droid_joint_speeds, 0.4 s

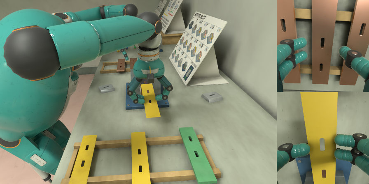R joints 73 100 -41 120 -75 86 48, 414 -339 76, 1 8 -100, -100 8 0, 33, tips 0 -26 129, 12 24 130, -12 24 130. L joints 95 75 -58 121 -84 94 -117, 431 208 63, 0 0 -100, -99 11 0, 49, tips 0 34 145, 12 -32 147, -12 -32 147. Torso joints 402. Base. Camera 305 -941 401, 11 90 -43, 99 -15 -5

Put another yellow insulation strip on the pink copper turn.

[0.21, -0.19, 0.03, 0.04, -0.07, 0.33, 0.30, 0.76, 0.000, 0.000, 0.000, 0.000, 0.000, 0.000, 0.000, 0.000, 0.000, 0.00, 0.00, 0.00, 0.00, 0.00, 0.00, 0.00, 0.61, 0.000, 0.000, 0.000, 0.000, 0.000, 0.000, 0.000, 0.000, 0.000, 0.000, 0.000, 0.000, 0.000]
